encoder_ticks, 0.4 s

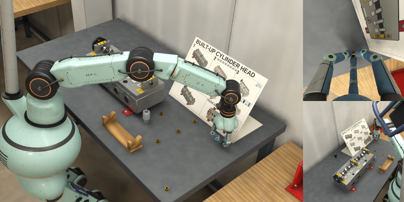R joints 43 64 42 6 67 11, 484 -479 849, 0 -1 -100, 56 -83 1, 9, tips 0 -12 146, 11 6 146, -10 6 146. Torso joints 265. Base. Camera -476 -1208 1988, 49 61 -62, 79 -62 1
2540,2779,2528,2118,2811,2170,9,0,-12,146,11,6,146,-10,6,146,265,0,0,2048

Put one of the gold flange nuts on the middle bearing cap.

2505,2580,2799,2120,2737,1997,0,0,-7,144,3,2,142,-3,2,142,265,0,0,2048
